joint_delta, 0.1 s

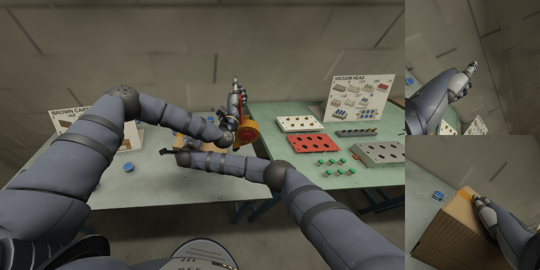R joints 59 -4 -93 77 2 -80 92, 567 136 924, 36 1 -93, 93 2 36, 29, tips 55 104 74, 27 143 97, 4 154 102, -18 144 98, -40 123 85. L joints 92 10 -118 94 -26 -78 -135, 630 -100 1231, 51 -79 34, -83 -56 -3, 0, tips 67 -95 79, 22 -49 76, 5 -42 71, -12 -39 68, -29 -43 70. Torso joints 787. Base. Head 9 47. Camera 127 12 1498, 67 11 -73, 16 -99 0

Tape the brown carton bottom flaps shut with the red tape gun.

R500500511492535509481485t501500500i500493507m500488511r500495505l500500500 L508501500502510506501500t499499501i500500497m500499495r500499497l500500498 T495 B500500500
